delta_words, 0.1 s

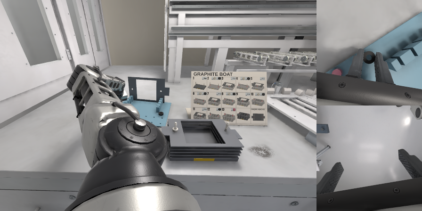R 244 236 -603, 0 100 0, -23 0 97, 110. L -272 391 733, -29 85 43, 83 0 56, 22. Base. Head 77 28. Camera 1259, 0 47 88, 100 0 0

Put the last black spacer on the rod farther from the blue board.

R right 0 L right 26 up 34 near 15 cw 3 tipright 1 close 22 B500500500 E499500
